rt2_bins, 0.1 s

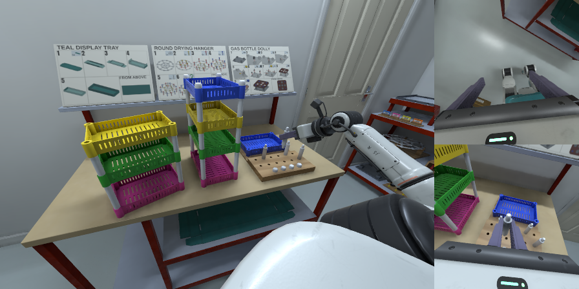R 298 -758 202, 71 -39 -58, -48 -88 1, 18. L 281 117 232, 0 0 -100, 0 -100 0, 128. Base. Head -51 30. Camera 127 -70 529, 55 -67 -50, -77 -63 0

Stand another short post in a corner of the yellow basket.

0 133 144 139 128 128 129 255 128 128 128 128 128 128 0 128 128 128 128 128
